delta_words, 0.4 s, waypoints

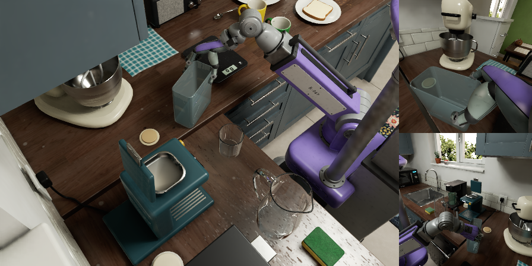R -2 807 762, -24 85 -48, -89 0 46, 73, tips 15 5 123, 21 96 121, 4 89 123, -12 89 120, -28 91 104. Camera 952, 0 83 55, 100 0 0

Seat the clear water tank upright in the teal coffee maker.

R up 23 near 1 cw 1 close 16t503540491i499486502m500492499r500499500l500500500
